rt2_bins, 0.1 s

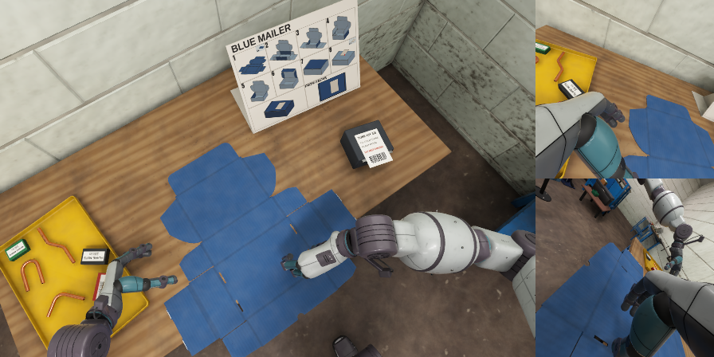R 507 -79 53, 33 3 -94, 7 100 6, 53, tips 21 22 153, 30 94 155, 5 95 155. L 705 264 102, -7 -78 -62, -90 -22 38, 112, tips 21 9 153, 30 -124 155, 5 -124 155. Base. Camera 483 57 978, 28 -18 -94, -56 -83 0

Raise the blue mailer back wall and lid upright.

0 124 132 128 128 128 128 134 128 126 128 128 130 128 128 130 129 130 126 128 123 139 134 0 128 128 128 128 127 128 128 128 128 128 128 128
